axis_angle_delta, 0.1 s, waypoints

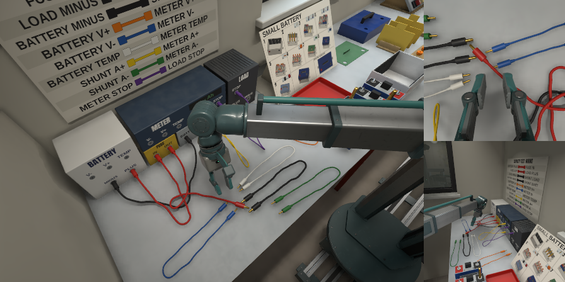R 609 -473 85, 8 39 -92, 98 -18 1, 25. Base. Camera 789 -234 700, -33 -51 -80, -79 61 -6

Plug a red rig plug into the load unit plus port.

position: -0.7 2.4 -1.0; rotation: 0.01 0.00 1.00 21.5; gripper: 2.5
base: 0.0 0.0 -0.1
